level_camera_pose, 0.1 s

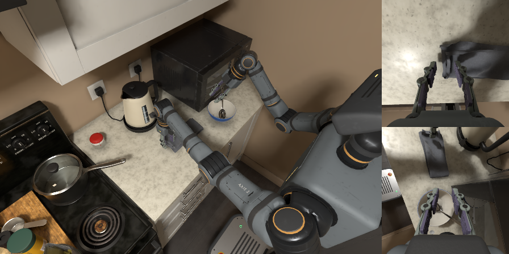R 147 721 781, -50 86 -4, -50 -25 83, 31. L -74 869 613, 4 100 -1, 65 -1 76, 42. Camera 1816, 3 78 63, 100 -4 0
R537680445450586496450475583031 L482717403504600499565499576042

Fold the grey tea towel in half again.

L481721404501600500565500576042
